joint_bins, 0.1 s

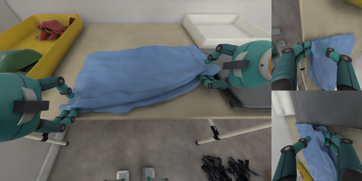R joints 49 68 -79 134 5 -74 -84, 411 -227 42, 70 0 -71, -71 0 -70, 29, tips 0 -24 145, 12 23 146, -12 23 147. L joints 112 25 -147 144 -163 70 169, 295 170 30, 49 0 -87, 87 1 49, 27, tips 0 23 145, 12 -21 146, -12 -21 147. Torso joints 482. Base. Head 0 54. Camera 181 0 247, 58 0 -81, 0 -100 0

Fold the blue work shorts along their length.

128 128 128 128 128 128 128 60 128 128 128 128 128 128 128 128 128 129 129 128 128 128 127 128 54 128 128 128 128 128 128 128 128 128 128 128 128 128 128 128
